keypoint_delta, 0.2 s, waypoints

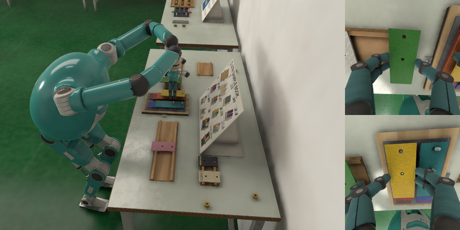R 12 903 1280, -1 100 0, -7 0 -100, 51, tips 0 -35 145, 12 34 146, -12 34 146. L 0 911 1424, 0 100 0, -6 0 -100, 51, tips 0 34 145, 12 -34 147, -12 -34 147. Base. Camera 1813, 1 64 77, 100 -1 0

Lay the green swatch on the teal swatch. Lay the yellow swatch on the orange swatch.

R500504500499499485501499515t500511498i500491499m500491499 L500500500501500515499500485t500488498i500510499m500509499
